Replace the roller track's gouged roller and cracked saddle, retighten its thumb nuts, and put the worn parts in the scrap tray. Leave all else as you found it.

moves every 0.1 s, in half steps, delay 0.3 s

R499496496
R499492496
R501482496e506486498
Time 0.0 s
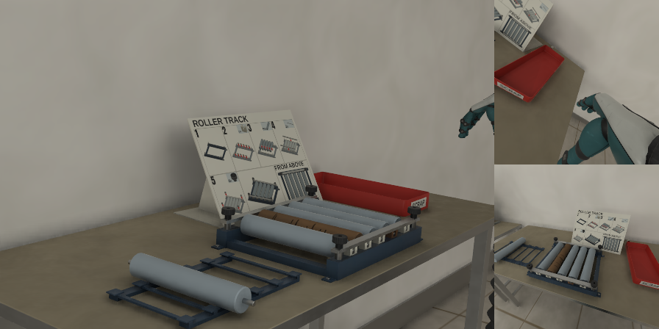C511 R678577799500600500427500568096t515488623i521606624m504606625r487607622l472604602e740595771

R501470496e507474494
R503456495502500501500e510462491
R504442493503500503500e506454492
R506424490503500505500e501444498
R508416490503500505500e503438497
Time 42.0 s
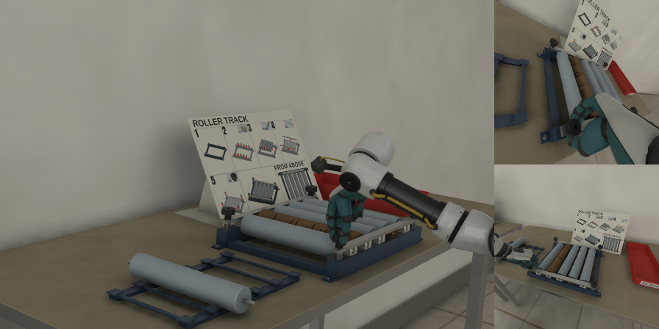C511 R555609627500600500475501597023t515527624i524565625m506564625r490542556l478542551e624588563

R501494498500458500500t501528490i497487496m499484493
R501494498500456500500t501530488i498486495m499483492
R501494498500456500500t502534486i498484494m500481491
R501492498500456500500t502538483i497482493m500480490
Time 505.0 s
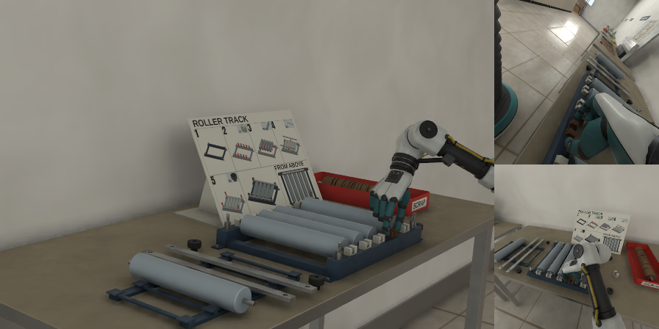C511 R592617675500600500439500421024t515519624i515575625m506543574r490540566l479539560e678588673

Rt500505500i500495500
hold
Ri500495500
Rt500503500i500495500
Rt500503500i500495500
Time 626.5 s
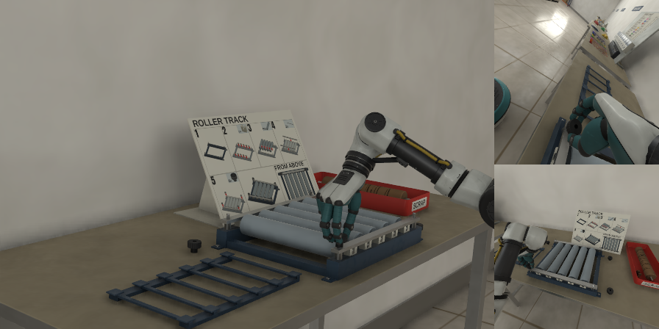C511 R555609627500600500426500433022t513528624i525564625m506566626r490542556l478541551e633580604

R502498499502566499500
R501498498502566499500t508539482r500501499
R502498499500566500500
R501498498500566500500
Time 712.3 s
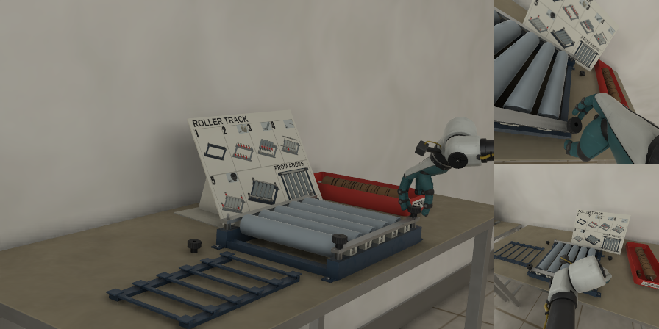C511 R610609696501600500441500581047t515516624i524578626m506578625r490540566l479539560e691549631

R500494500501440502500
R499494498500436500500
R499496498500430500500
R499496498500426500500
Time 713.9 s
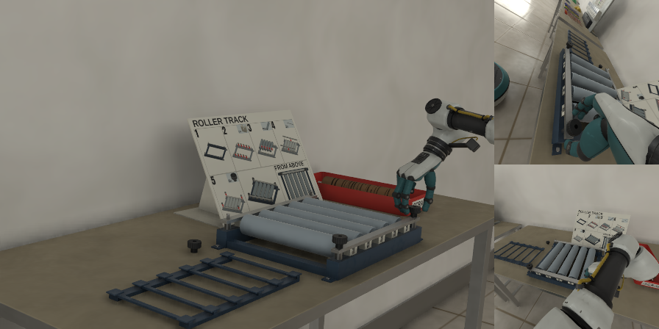C511 R610609697500600500410500456047t515516624i524578626m506578625r490540566l479539560e658550637

Ri500494499
Ri500495500m500496500
Rt500504500i500496500m500496500
Rm500496500
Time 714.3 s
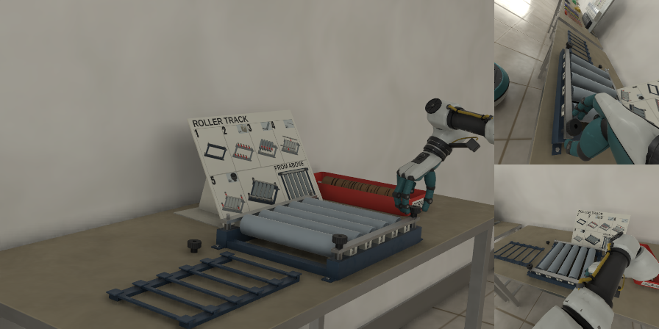C511 R610609697500600500410500456042t515518624i524575625m506576625r490540566l479539560e657550637

Rt500504500i500496500m500496500
Rt500504500i500496500m500496500
Rt500504500i500496500m500496500
Rt500504500i500499500m500496500
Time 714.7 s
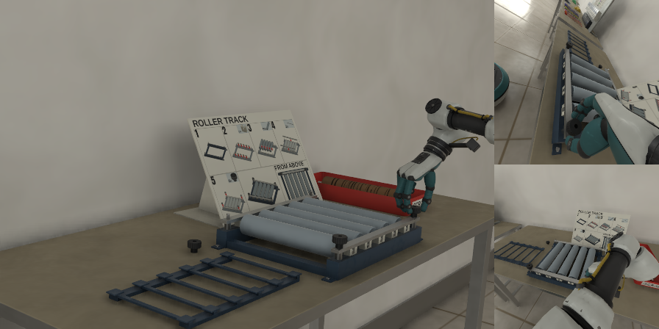C511 R610609697500600500410500456033t515522624i524570625m506571625r490540566l479539560e657550637

Ri500499500m500499500
Rt501519495i499491498m500492497r500500498l500501498
Rt503533487i498483495m499485493r500500497l501500497
Rt504539482i497480493m499481491l501500497
Rt504537483r500500497l501500497
Rt504538482i497479492m499479491r500500497
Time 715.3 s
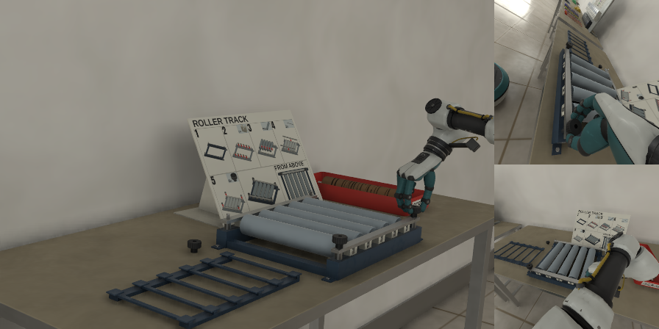C511 R610609697500600500410500456026t515527624i524567625m506568625r490540566l479539559e657550637

Rt504536484i497480493m499480492l500500498
Rt502529489i497484495m500484494r500500497l500500498
Rt503532486i497483494m500482493l500500498
R501494496502510499500t503536483i497481493m500480491r500501497l500501498
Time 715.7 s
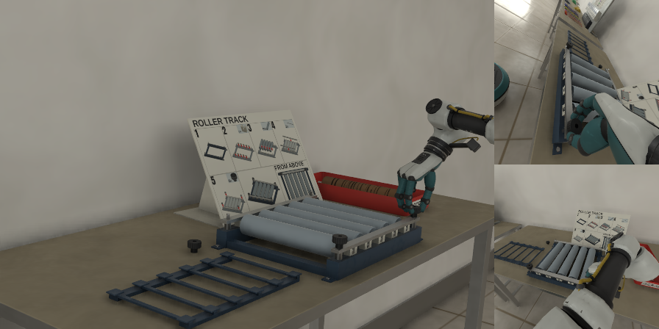C511 R610609697500600500410500456022t516529624i524566625m506567625r490540562l479539556e658550637

R501496498500524500500t503533486i497483494m500482493l500501498
R501494498500542500500t503536483i496481493m500481491r500501498
R501494498500556500500t503533486i497483494m500482492l500501499
R501494498502564499500t503536483i497481493m499480491r499501499l500501499
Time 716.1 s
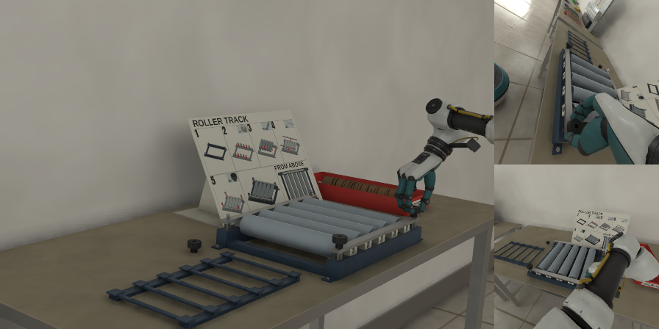C511 R610609697500600500409500458022t516529624i525565625m505567625r490540559l479540553e659550637

R501496498502568499500t503538482i497480493m499479491
R501496498500568500500r500501499l500501499
R502496499500568500500r500502499
R502496499500566500500
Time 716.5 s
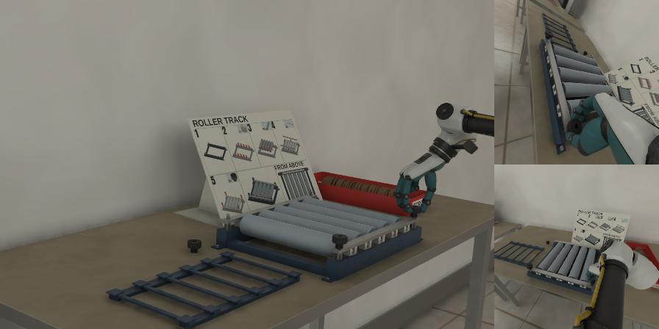C511 R610609697501600500401500489022t516529624i525565625m506567625r490541557l478541551e676550635

R502496499502566499500
R502494499502566501500
R502494499502566499500
R504496499502564499500
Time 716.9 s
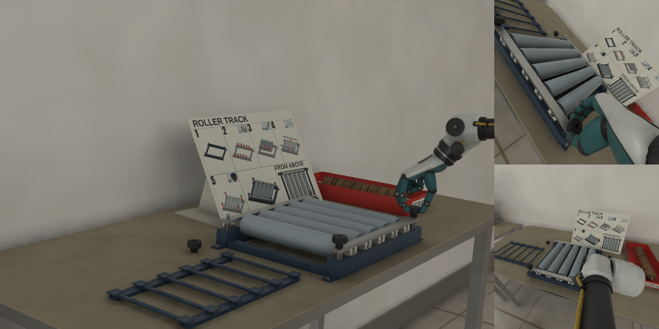C511 R610609697500600499405501532021t516529624i525565625m505567625r490543556l478542551e688543635

R504496499502568499500
R504496499502568499500
R504496501500570500500
R504496501499568498500
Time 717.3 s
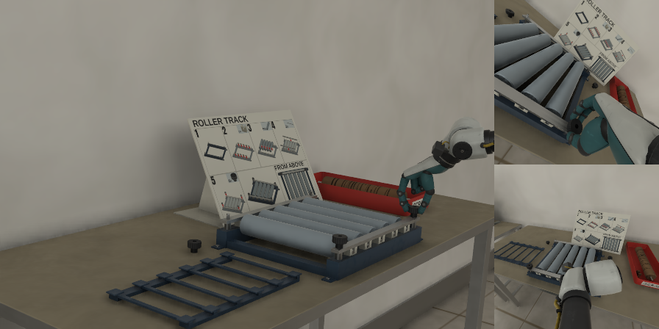C511 R610609697500600500427500568021t516529624i525565625m505567625r490543556l478542551e692544633

R506496498499570498500
R506496498501568498500
R506496498501568498500
R506496498499568498500
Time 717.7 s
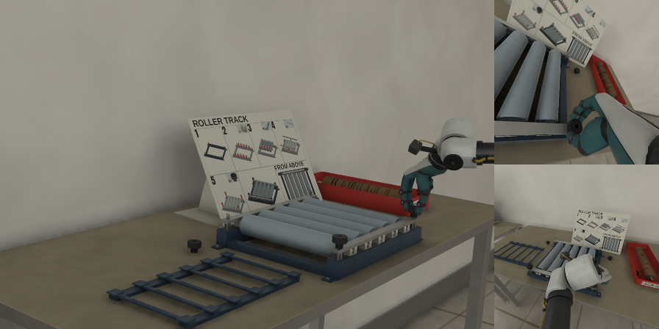C511 R610609697499600500463500593021t516529624i525565625m505567625r490543556l478542551e687557628

R508496498499570498500t501537482m500479490
R508496498499570496500
R508496498499570496500
R507496496499568496500
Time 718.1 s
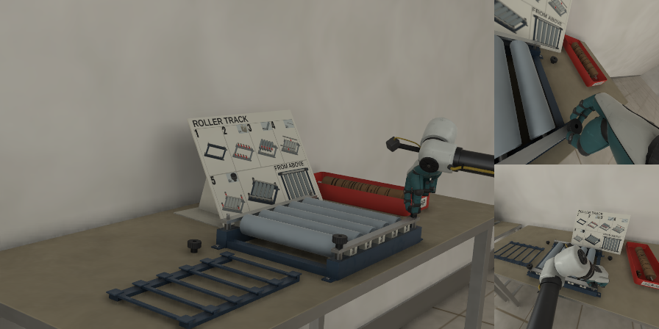C511 R609609697499600500506500600021t517529624i525565625m505567625r490543556l478542551e673570622

R509496495499568498500
R509496495499570498500
R509496495499570498500
R509496494499568498500
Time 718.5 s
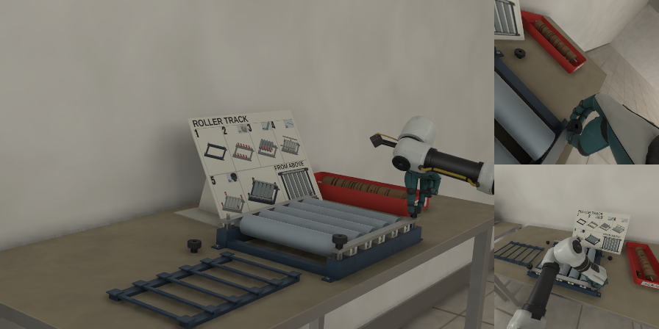C511 R609609697499600500548500588021t517529624i525564625m505567625r490543556l478542551e656574619

R509496494499568498500
R508496492498562499500
R508496492497550497500
R508496490497532497500t500538482
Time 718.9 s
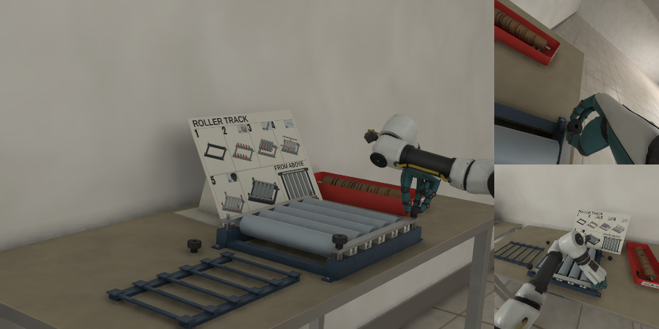C511 R609609698499600501581501559021t517529624i525564625m505566625r490543556l478542551e641571619

hold
hold
Rt500536483i496482493
Rt499519494i498491497m501491496
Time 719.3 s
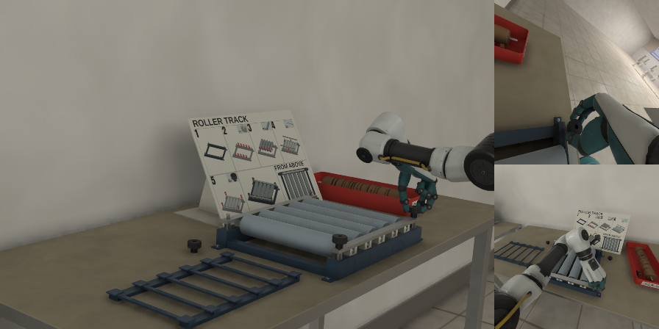C511 R610609698499600500596500529021t516529624i525564625m505566625r490543556l478542551e630563621

Rt500499500i501500500m500501500
Rt500498500i501502500m500502500
Rt499497500i500504500m499504500
R504496493500500500500t498489499i500511500m500512500r500498502l500499502
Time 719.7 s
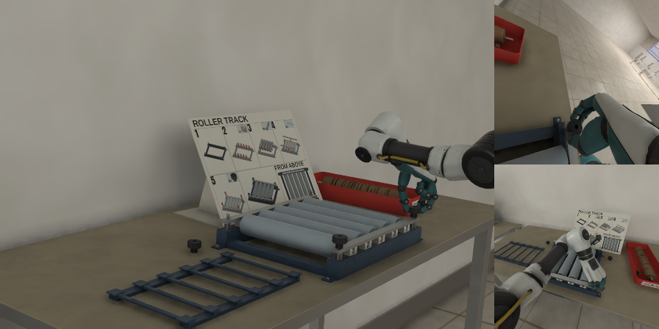C511 R610609698500600500596500528022t516528624i524564625m505566625r490543556l478542551e629563621

Rt497488500i499514500m501509501r500499504l500499503
Rt498491500i499509500m501506500r500498507l501498506
Rt499498500i499503500m501501500l501499503
Rt499502500i499499500r500500504l500500502
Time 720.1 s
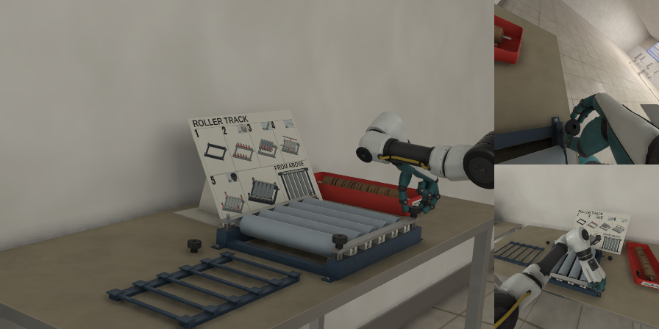C511 R610609697500600500596500527033t517522624i525570625m505572625r490543556l478542551e630563621

Rr500500502l500500502
R501496496500490500500r500500502
R501496496500476500500
R501496498500454500500r500499501l500500502
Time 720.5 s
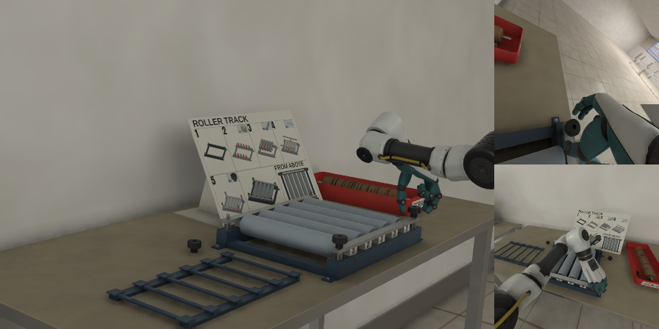C511 R610609697500600500596500527048t515514624i524578625m506577625r490541563l478540556e630563621

R501496498500434500500r500499501
R503496497500422500500
R503496497500418500500r500500501l501499501
R501496498500416500500
